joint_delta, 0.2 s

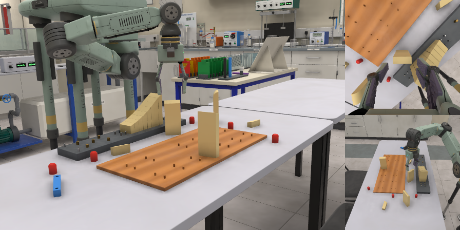R joints 82 106 -66 126 -63 100 100, 557 -89 907, -1 0 -100, -77 -64 1, 69. Torso joints 551. Base. Camera 1316 -994 1081, -63 75 -22, 77 64 -4

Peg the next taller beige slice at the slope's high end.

R501494490507486489491500 T499
